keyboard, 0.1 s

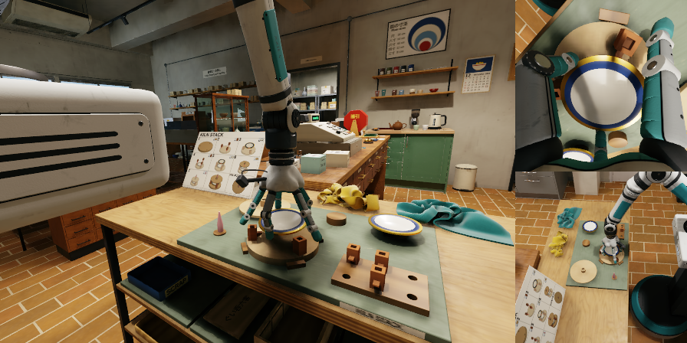R 50 256 538, -1 100 -6, 55 5 84, 97, tips 0 -60 146, 95 -31 143, 33 44 146, -33 44 146, -99 -32 140. Base. Camera 325, -1 22 98, 100 4 0

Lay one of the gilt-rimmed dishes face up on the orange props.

> f1 x16
